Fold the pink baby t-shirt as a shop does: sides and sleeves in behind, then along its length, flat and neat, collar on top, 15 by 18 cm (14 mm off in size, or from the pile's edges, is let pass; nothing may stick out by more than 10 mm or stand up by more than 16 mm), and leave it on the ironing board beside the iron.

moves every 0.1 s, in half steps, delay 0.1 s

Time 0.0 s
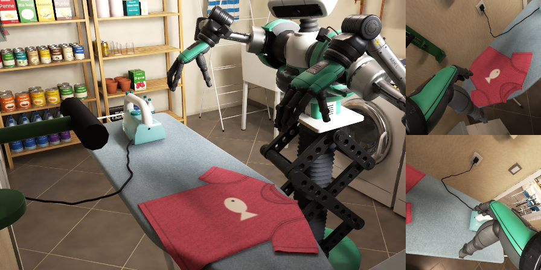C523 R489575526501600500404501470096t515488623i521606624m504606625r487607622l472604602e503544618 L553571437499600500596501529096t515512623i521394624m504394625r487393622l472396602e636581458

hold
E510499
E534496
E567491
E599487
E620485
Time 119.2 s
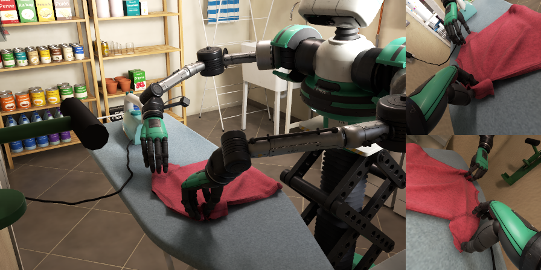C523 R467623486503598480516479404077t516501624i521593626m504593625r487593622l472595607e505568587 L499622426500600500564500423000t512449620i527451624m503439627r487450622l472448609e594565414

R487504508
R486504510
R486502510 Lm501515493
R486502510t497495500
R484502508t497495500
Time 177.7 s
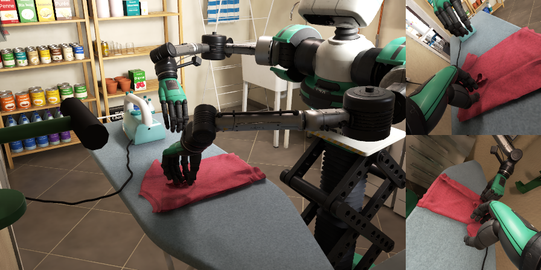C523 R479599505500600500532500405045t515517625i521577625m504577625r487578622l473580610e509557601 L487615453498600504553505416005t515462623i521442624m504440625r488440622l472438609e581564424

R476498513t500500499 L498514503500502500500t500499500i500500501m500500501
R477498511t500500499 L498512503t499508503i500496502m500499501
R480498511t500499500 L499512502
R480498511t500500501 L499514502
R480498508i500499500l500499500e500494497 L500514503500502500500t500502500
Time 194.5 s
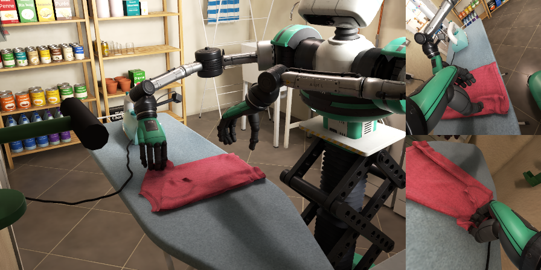C523 R466623486500600500534500406000t516542622i521558625m504556625r487553622l472555610e504566575 L523600476500600500570500429051t515486624i521420625m504420625r488419621l472417609e607550408

R504480491500498500500
R505480489500498500500
R506480487500498500500i500489496l500499500
R506480487500498500500m501496498
R508480486500498500500
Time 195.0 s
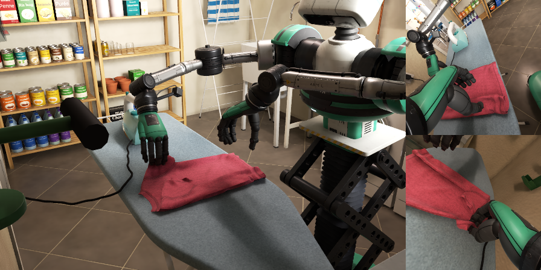C523 R467618484500600500536500407000t516542622i521558625m504556625r487552622l472555610e504565574 L523600476500600500570500429051t515486624i521420625m504420625r488419621l472417609e607549408

R508482486500496500500
R508484486
R508486486
R508488486500498500500
R508490486
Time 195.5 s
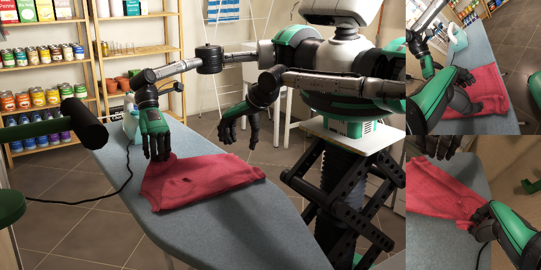C523 R469613480500600500538500407000t517542622i521558625m504556625r487552622l472554610e504563571 L523600476500600500570500429051t515486624i521420625m504420625r488419621l472417609e607549408

R508492486
R508492486500498500500
R508492486
R508492486
R508494486e500490490
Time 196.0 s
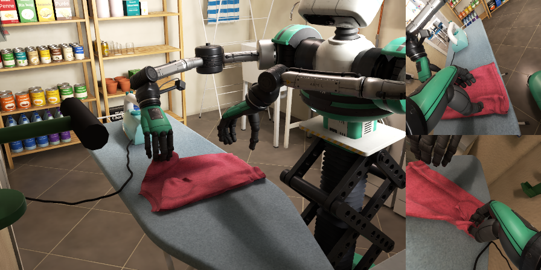C523 R471611476500600500540500408000t517542622i521558625m504556625r487552622l472554610e504562567 L523600476500600500570500429051t515486624i521420625m504420625r488419621l472417609e607549408

R508496486
R506498492
hold
hold
hold
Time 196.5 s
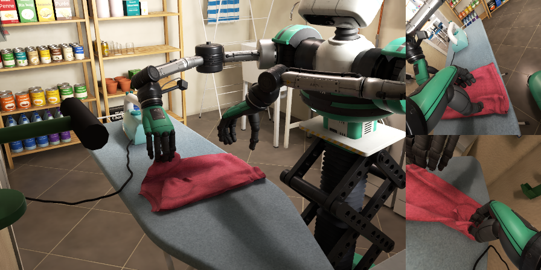C523 R473610474500600500539500408000t517542622i521558625m504556625r487552622l472554610e504561566 L523600476500600500570500429051t515486624i521420625m504420625r488419621l472417609e607550408

L491504523497504498500
R500500500 L482510543495508497500
L476514551493510495500
L475514549493510495500e444490531
L478514545493510495500
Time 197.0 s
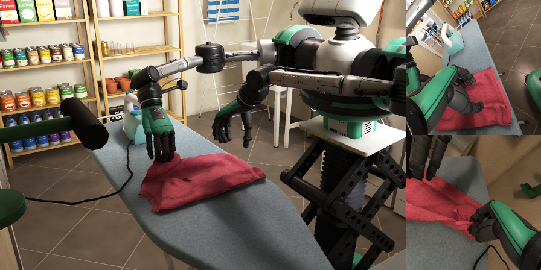C523 R473610474500600500539500408000t517542622i521558625m504556625r487552622l472554610e504561566 L519602485503600496566495425051t515486624i521420625m504420625r488419621l472417609e599549412

L481516541493508495500
L481518538493508495500
L482518536493508495500
L482518532493506495500
L483520527493506495500
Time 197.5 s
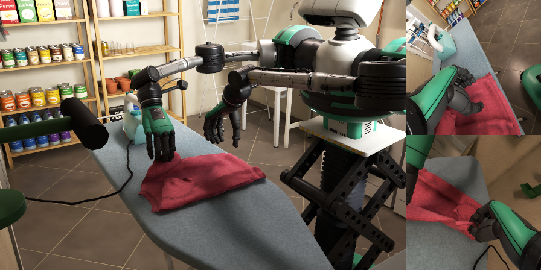C523 R473610474500600500539500408000t517542622i521558625m504556625r487552622l472554610e504561566 L514607495508599490559487421051t515486624i521420625m504420625r488419621l472417609e585549421

L483524524492506497500
L482526522491506496500
L480528518490506493500e465504539
L480530515492506494500e468504538
L482528512492504497500
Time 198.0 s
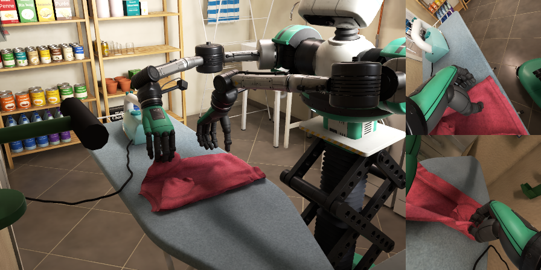C523 R473610474500600500539500408000t517542622i521558625m504556625r487552622l472554610e504561566 L509614500513597481554477419051t515486624i521420625m504420625r488419621l472417609e575550431

L488526506494502498500
L494522501
L498518499
L502514497
L503510495
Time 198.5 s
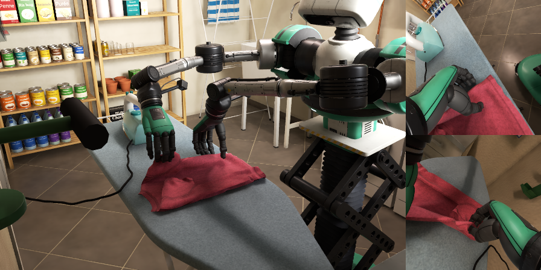C523 R473610474500600500539500408000t517542622i521558625m504556625r487552622l472554610e504561566 L507620501514597478552474419051t515486624i521420625m504420625r488419621l472417609e572553435

L506504492
L508502489498500499500
L509500487
L512498484497500498500
L512498484497500498500
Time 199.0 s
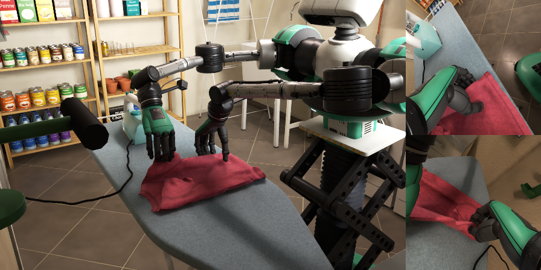C523 R473610474500600500539500408000t517542622i521558625m504556625r487552622l472554610e504561566 L508621498514596477552473419051t515486624i521420625m504420625r488419621l472417609e573553433

L510498485497500498500
L509498487497500498500
L507498493497500498500
L507500500497500498500
L508500503497500498500
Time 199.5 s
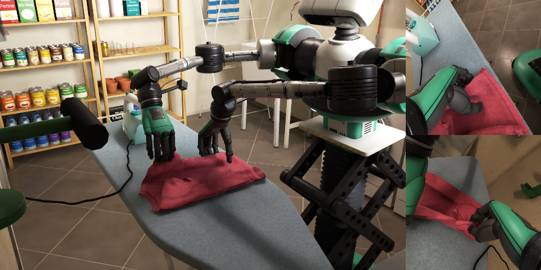C523 R473610474500600500539500408000t517542622i521558625m504556625r487552622l472554610e504561566 L511621495516595474552469420051t515486624i521420625m504420625r488419621l472417609e574552431

L509498504
L511500508497502498500
L513500509
L515498510498500499500
L516498509e502486501
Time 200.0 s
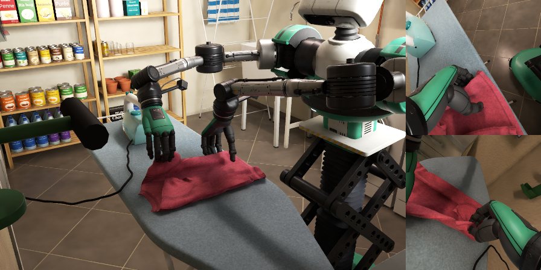C523 R473610474500600500539500408000t517542622i521558625m504556625r487552622l472554610e504561566 L514621497518594472550467420051t515486624i521420625m504420625r488419621l472417609e574551432

L515498510498500499500e500486503
L510500507
hold
hold
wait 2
L500500500502500501500t500498500r500504500l500504500
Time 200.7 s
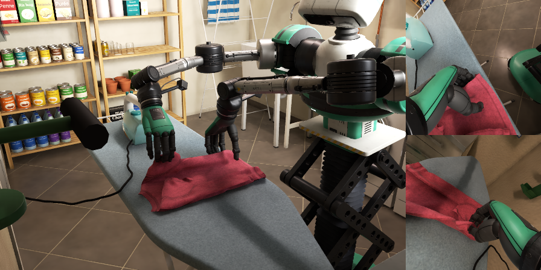C523 R473610474500600500539500408000t517542622i521558625m504556625r487552622l472554610e504561566 L516621499518594471550466421051t515486624i521420625m504420625r488419621l472417609e574549432

L499500502t500494499i500503500m500502499r500506500l500506500
L499500502503500502500t500487499i500506500m500504500
L499502504505500503500t500488499i500507500m500504500r500504500l500503500
L499502504t501484497i500509499m500506499r500504500l500504500
L498502503503500502500t500503501i500501500m500502500r500501500l500502500
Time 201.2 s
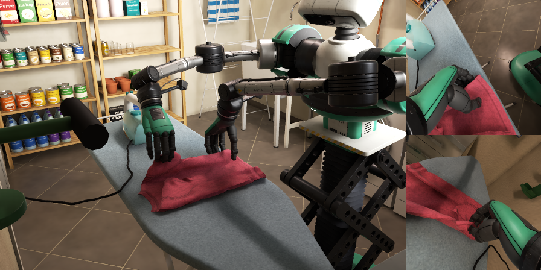C523 R473610474500600500539500408000t517542622i521558625m504556625r487552622l472554610e504561566 L516622499516595474551469420034t515474623i521427625m504424625r488426621l472424609e575550431

L498500503503500502500t499505501i500502500m500504500r500503500l500503500
L499500502505500503500t499504502i500503501m500504501r500504500l500505500
L498502503
L499502504503500502500t500496500i500504500m500505500r500504500l500505500
L499502504505500503500i500504500m500505500r500504500
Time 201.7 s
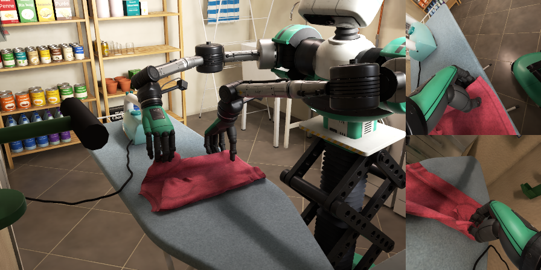C523 R473610474500600500539500408000t517542622i521558625m504556625r487552622l472554610e504561566 L515622500514596477552473419028t515474624i521432626m504430625r488431621l472430609e575551431

Lt500496499i500503499m500501499r500506500l500505500
L499502502504500501500t500499500i500502500m500502500r500501500l500503500
L498502503506500502500t500497500i500505500m500505500r500504500l501505500
Li500504500m500504500r500504500
L499500504503500502500t500497500i500505500m500505500l500505500
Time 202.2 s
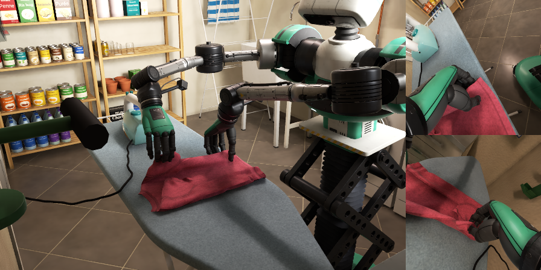C523 R473610474500600500539500408000t517542622i521558625m504556625r487552622l472554610e504561566 L515623501512597481552477418018t515470624i521438625m504436625r488437621l472436609e576553429

L498500506505500503500t500497500i500504500m500505500r500504500
Lt500497500i500504500r500504500l500505500
L498502503503500502500t500496500i500505500m500505500r500504500l500506500
L498502503503500502500t500496500i500505500m500505500r500505500l500506500
Lt500496500i500505500m500505500r500504500l500506500
